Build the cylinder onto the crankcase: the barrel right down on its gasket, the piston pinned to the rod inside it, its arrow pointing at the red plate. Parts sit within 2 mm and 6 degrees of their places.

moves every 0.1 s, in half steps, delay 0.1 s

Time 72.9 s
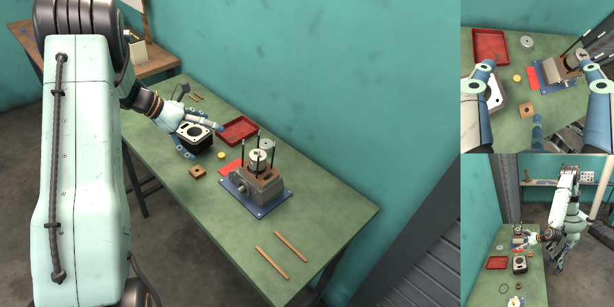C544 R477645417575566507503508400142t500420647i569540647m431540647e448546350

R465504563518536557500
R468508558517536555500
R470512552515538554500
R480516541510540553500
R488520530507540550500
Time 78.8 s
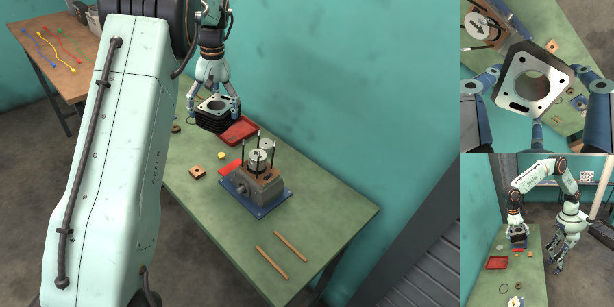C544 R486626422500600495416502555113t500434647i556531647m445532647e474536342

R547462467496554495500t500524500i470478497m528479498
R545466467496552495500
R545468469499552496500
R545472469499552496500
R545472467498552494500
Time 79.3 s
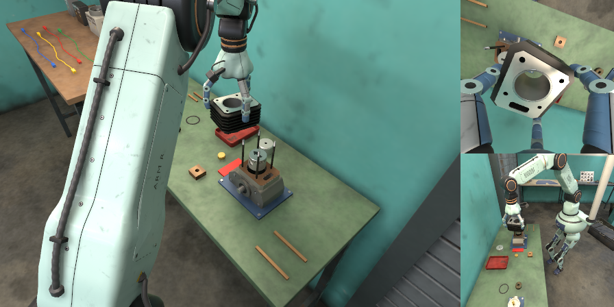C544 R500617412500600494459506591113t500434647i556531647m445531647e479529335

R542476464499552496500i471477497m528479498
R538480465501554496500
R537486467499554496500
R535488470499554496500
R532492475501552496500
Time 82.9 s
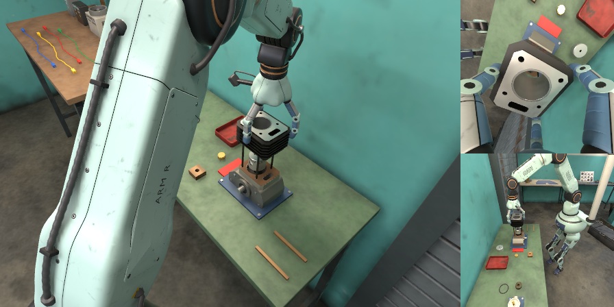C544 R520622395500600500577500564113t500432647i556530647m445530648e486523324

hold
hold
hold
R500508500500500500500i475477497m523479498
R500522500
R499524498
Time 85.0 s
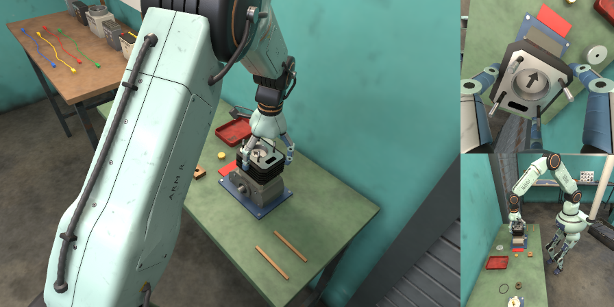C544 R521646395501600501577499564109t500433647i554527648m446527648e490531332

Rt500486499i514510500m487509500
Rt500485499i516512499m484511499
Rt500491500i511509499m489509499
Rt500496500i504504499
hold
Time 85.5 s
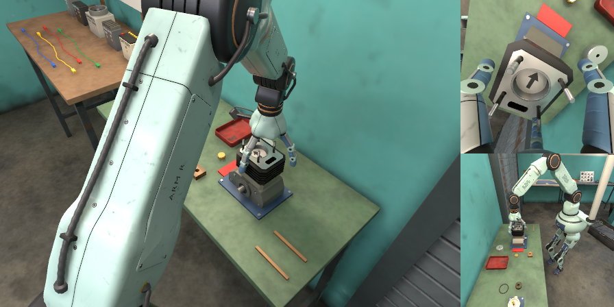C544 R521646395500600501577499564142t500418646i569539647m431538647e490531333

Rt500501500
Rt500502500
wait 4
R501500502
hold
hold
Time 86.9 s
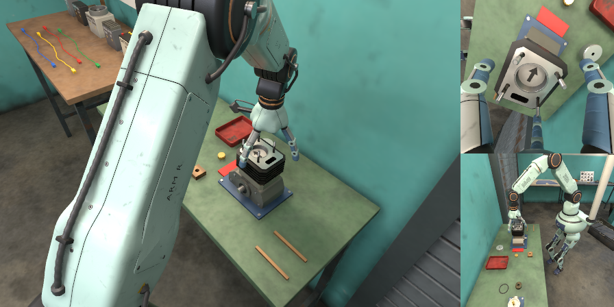C544 R521640395500600500577499564142t500418647i571541647m429541647e489529331

R496432495
R489436491
R481434484
R476432482
R477446483
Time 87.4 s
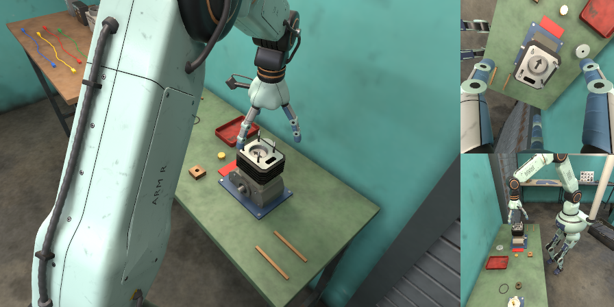C544 R519623393500600501577499564142t500418647i571541647m429541647e485521323

R482464488
R490482494
R496492499
hold
R500500500
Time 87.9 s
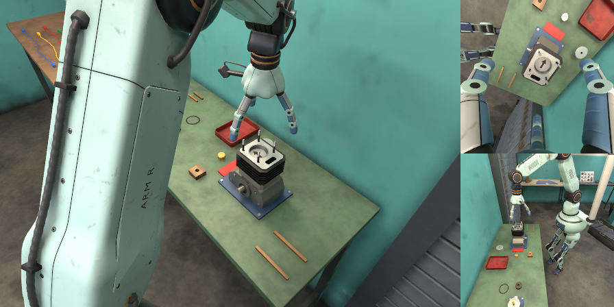C544 R515614390500600500577499564142t500418647i571541647m429541647e481517317

hold
hold
hold
hold
hold
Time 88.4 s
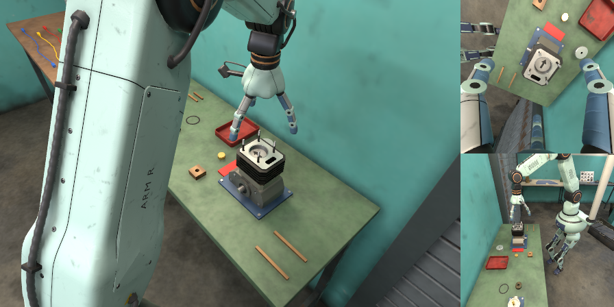C544 R515614390500600500577500564142t500418647i571541647m429541647e481517317

hold
hold
hold
hold
hold
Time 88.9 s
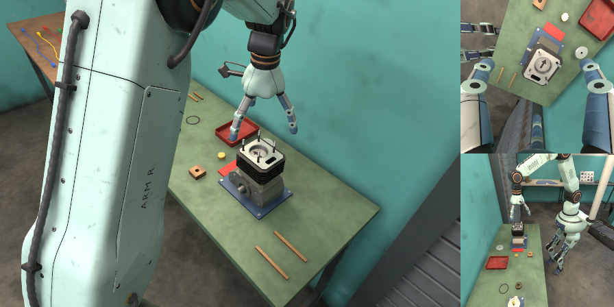C544 R515614390500600500577500564142t500418647i571541647m429541647e481517317

done
